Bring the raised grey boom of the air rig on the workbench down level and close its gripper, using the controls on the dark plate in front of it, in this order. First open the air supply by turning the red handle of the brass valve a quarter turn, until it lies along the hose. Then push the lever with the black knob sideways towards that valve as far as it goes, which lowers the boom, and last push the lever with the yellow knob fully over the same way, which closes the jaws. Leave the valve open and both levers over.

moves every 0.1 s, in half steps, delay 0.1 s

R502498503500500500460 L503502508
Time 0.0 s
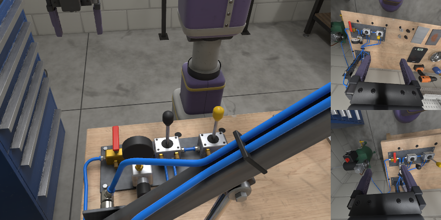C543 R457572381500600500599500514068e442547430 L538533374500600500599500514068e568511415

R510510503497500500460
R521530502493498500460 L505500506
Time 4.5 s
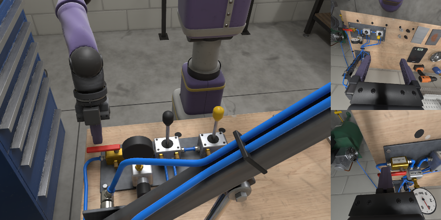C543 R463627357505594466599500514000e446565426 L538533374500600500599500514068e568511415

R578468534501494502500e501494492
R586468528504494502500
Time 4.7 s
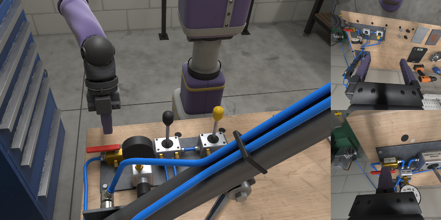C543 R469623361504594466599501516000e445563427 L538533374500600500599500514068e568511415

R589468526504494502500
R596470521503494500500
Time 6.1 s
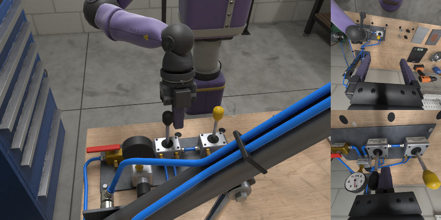C543 R507614356504595470597503522000e463571409 L538533374500600500599500514068e567512415

R469498498
R472498499
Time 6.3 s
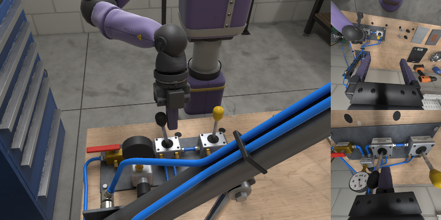C543 R503614355504595469597503522000e462571410 L538533374500600500599500514068e567512415

R479496498
R490498500
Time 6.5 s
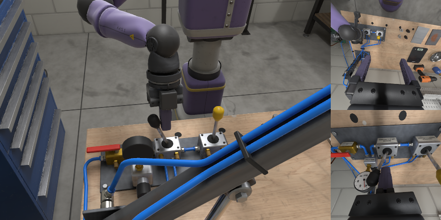C543 R500614355504595469597503522000e460570411 L538533374500600500599500514068e567512415

R496498501
hold
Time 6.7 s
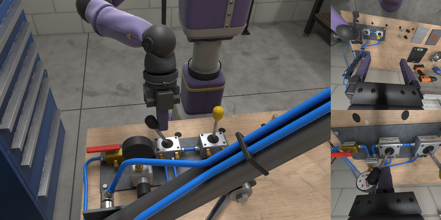C543 R499614354504595469597503522000e459570411 L539533374500600500599500514068e567512415

hold
R500498503
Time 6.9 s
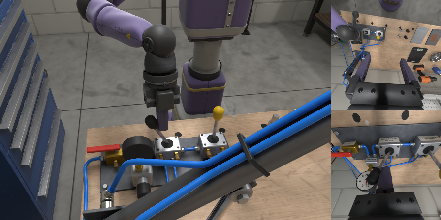C543 R499614354505595469597503522000e459570411 L539533374500600500599500514068e567512415

R514498509
R533500518
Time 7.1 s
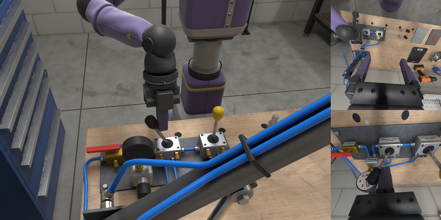C543 R499614354504595469597503522000e459570411 L539533374500600500599500514068e567512415

R553498530
R566496541e525508486
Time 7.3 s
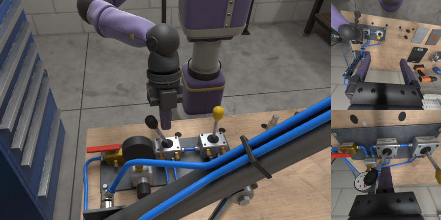C543 R501615356504595469598503522000e460570411 L538533374500600500599500514068e567512415

R568496547
R567498550
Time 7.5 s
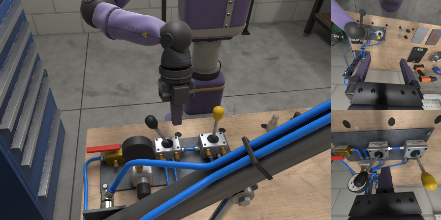C543 R508614360504595469597503522000e463571409 L538533374500600500599500514068e568511415

R569500546
R569498536
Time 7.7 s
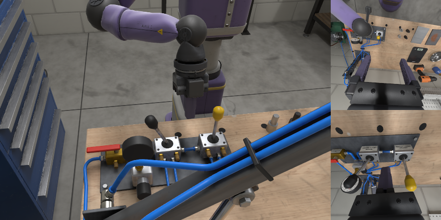C543 R518614366504595469598503522000e468574407 L538533374500600500599500514068e568511415

R567498522
R562500509
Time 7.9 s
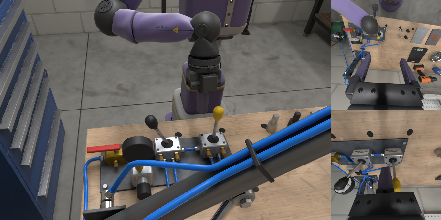C543 R523614368504595469598503522000e471575406 L538533374500600500599500514068e568511415

R551502492
R539500478
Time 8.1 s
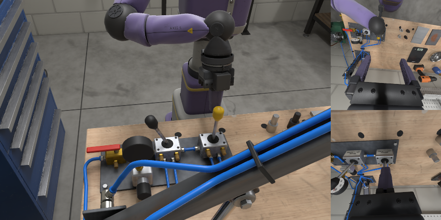C543 R530614369504595469597503522000e477577404 L538533374500600500599500514068e568511415

R525498474
R516496471
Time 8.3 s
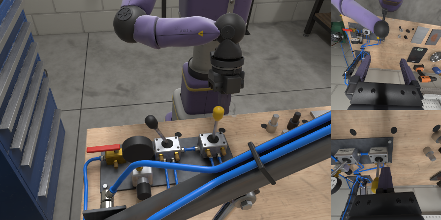C543 R535615366504595469598503522000e482577402 L538533374500600500599500514068e568511415

R507496472
R500498477
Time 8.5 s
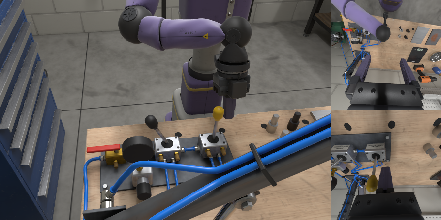C543 R536614363504595470597503522000e484576401 L538533374500600500599500514068e568511415

R502498489
hold
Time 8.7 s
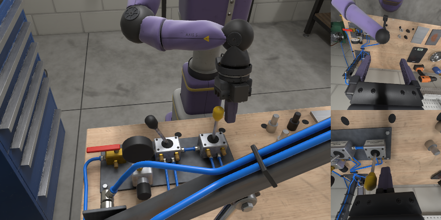C543 R536615360504595470597503522000e485575400 L538533374500600500599500514068e568511415

R501498502
hold
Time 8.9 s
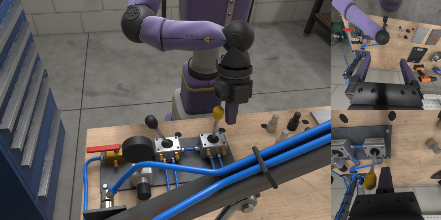C543 R537614360504595469597503522000e485575400 L538533374500600500599500514068e568511415

hold
hold
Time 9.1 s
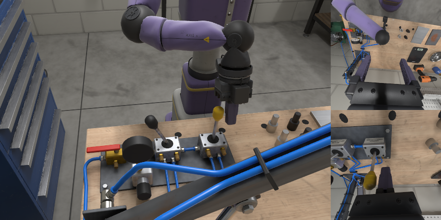C543 R537614359504595469597503522000e485575400 L538533374500600500599500514068e568511415

hold
hold
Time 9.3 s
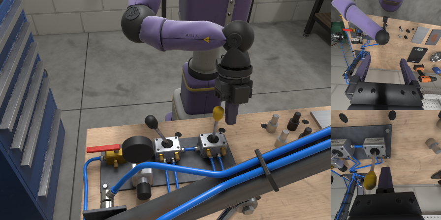C543 R537614359504595469597503522000e485575400 L538533374500600500599500514068e568511415

hold
hold
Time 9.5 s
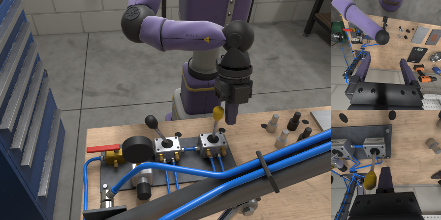C543 R537614359504595469597503522000e485575400 L538533374500600500599500514068e568511415

hold
hold
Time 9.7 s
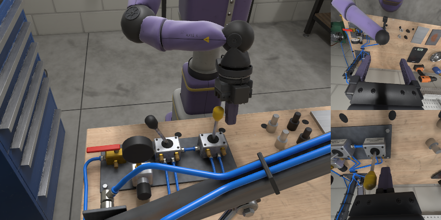C543 R536614359504595469597503522000e485575400 L538533374500600500599500514068e568511415

hold
hold
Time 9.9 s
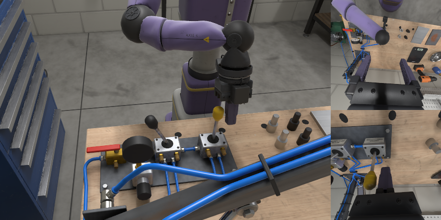C543 R536614359504595469597503522000e485575400 L538533374500600500599500514068e568511415

hold
hold
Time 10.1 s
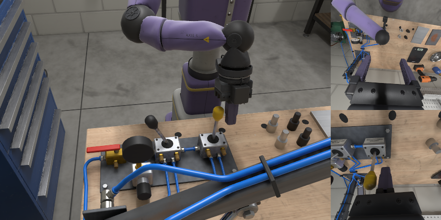C543 R536614359504595469597503522000e485575400 L538533374500600500599500514068e568511415

hold
hold
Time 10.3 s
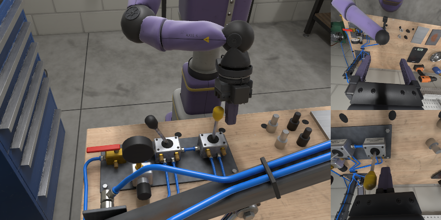C543 R536614359504595469597503522000e485575400 L538533374500600500599500514068e568511415

hold
hold
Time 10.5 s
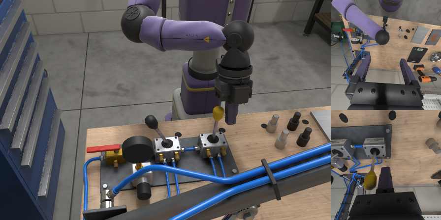C543 R536614359504595469597503522000e485575400 L538533374500600500599500514068e568511415

hold
hold
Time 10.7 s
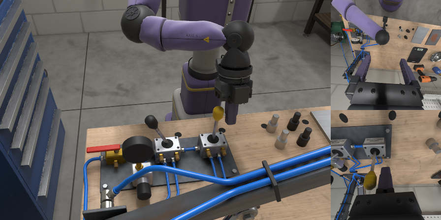C543 R536614359504595469597503522000e485575400 L538533374500600500599500514068e568511415

hold
hold
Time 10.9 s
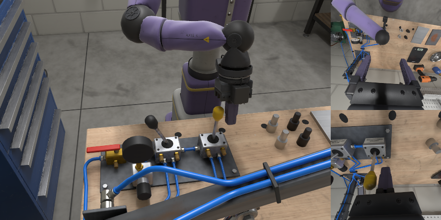C543 R536614359504595469597503522000e485575400 L538533374500600500599500514068e568511415

hold
hold
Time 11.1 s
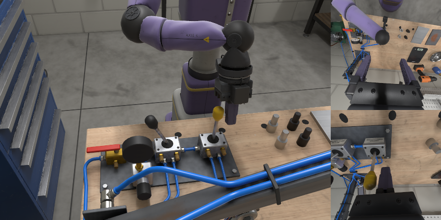C543 R536614359504595469597503522000e485575400 L538533374500600500599500514068e568511415

hold
hold
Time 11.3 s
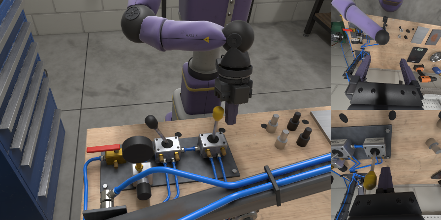C543 R536614359504595469597503522000e485575400 L538533374500600500599500514068e568511415

hold
hold
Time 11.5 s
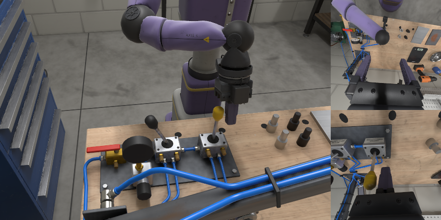C543 R536614359504595469597503522000e485575400 L538533374500600500599500514068e568511415

hold
hold
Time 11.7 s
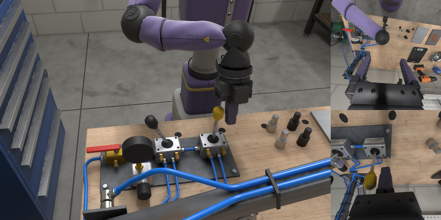C543 R536614359504595469597503522000e485575400 L538533374500600500599500514068e568511415

hold
hold
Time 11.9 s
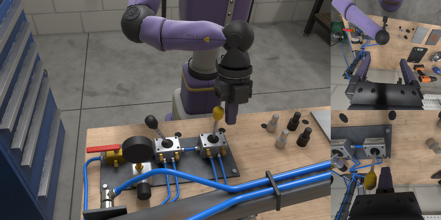C543 R536614359504595469597503522000e485575400 L538533374500600500599500514068e568511415

hold
hold
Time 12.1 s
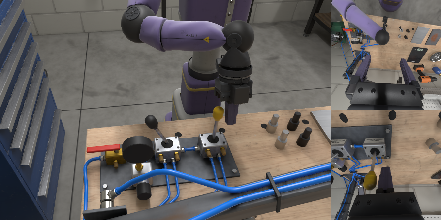C543 R536614359504595469597503522000e485575400 L538533374500600500599500514068e568511415

hold
hold
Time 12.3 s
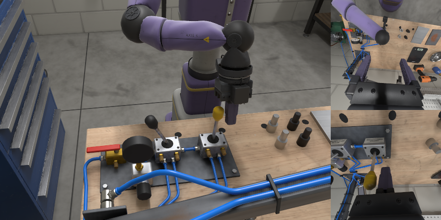C543 R536614359504595469597503522000e485575400 L538533374500600500599500514068e568511415

hold
hold
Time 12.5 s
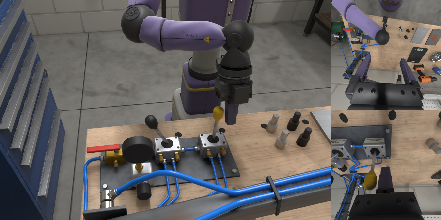C543 R536614359504595469597503522000e485575400 L538533374500600500599500514068e568511415

hold
hold
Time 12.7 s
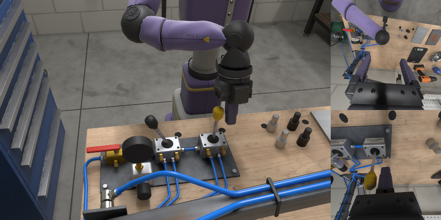C543 R536614359504595469597503522000e485575400 L538533374500600500599500514068e568511415

hold
hold
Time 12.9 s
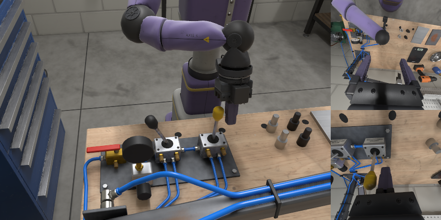C543 R536614359504595469597503522000e485575400 L538533374500600500599500514068e568511415

hold
hold
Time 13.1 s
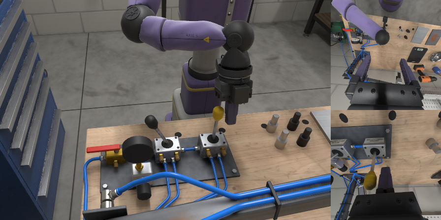C543 R536614359504595469597503522000e485575400 L538533374500600500599500514068e568511415

hold
hold
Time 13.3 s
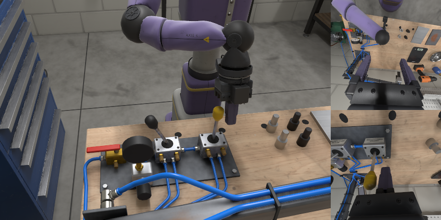C543 R536614359504595469597503522000e485575400 L538533374500600500599500514068e568511415

hold
hold
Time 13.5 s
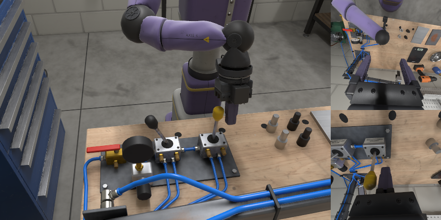C543 R536614359504595469597503522000e485575400 L538533374500600500599500514068e568511415

hold
hold
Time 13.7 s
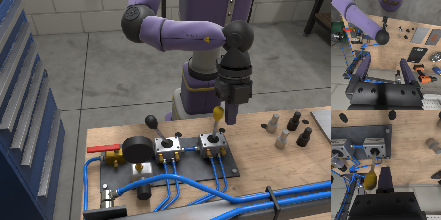C543 R536614359504595469597503522000e485575400 L538533374500600500599500514068e568511415

hold
hold
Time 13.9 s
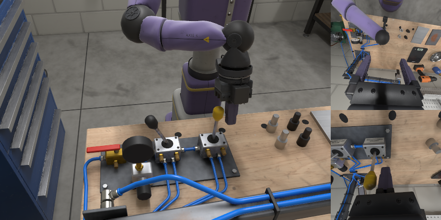C543 R536614359504595469597503522000e485575400 L538533374500600500599500514068e568511415

hold
hold
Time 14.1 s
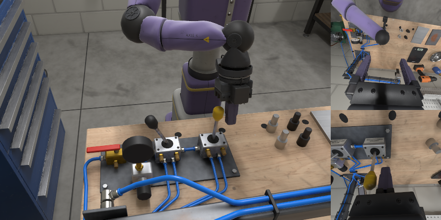C543 R536614359504595469597503522000e485575400 L538533374500600500599500514068e568511415

hold
hold
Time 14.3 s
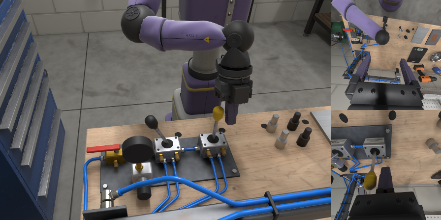C543 R536614359504595469597503522000e485575400 L538533374500600500599500514068e568511415

hold
hold
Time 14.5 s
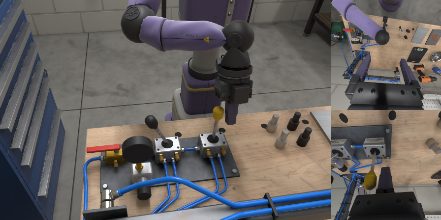C543 R536614359504595469597503522000e485575400 L538533374500600500599500514068e568511415

hold
hold
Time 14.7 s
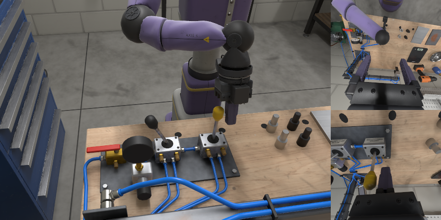C543 R536614359504595469597503522000e485575400 L538533374500600500599500514068e568511415

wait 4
R488498501
R476498501
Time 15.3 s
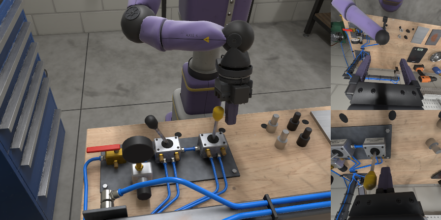C543 R536614359504595469597503522000e485575400 L538533374500600500599500514068e568511415

R470498500
R470498500
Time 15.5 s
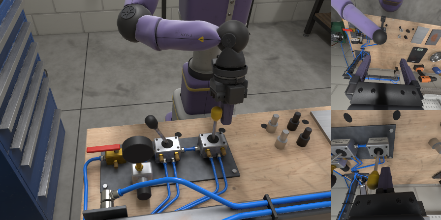C543 R533614359504595469597503522000e483575401 L538533374500600500599500514068e568511415

R473498500
R477498500
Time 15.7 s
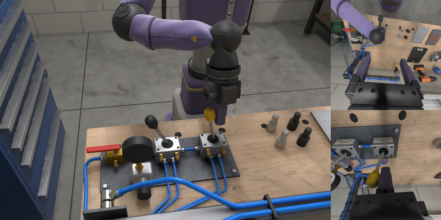C543 R530614359504595469597503522000e480575402 L538533374500600500599500514068e568511415

R480498500
R484498502
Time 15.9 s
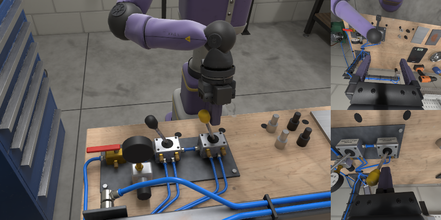C543 R527614358504595469597503522000e478575402 L538533374500600500599500514068e568511415

R492498503
hold
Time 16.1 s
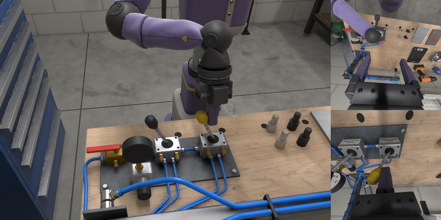C543 R526614358505595469597503522000e477575403 L539533374500600500599500514068e568511415

hold
hold
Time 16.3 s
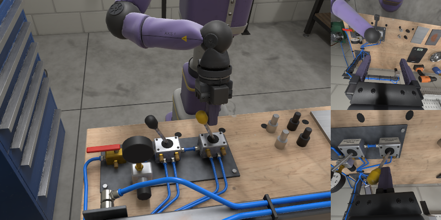C543 R526614358504595469597503522000e476575403 L539533374500600500599500514068e568511415

hold
hold
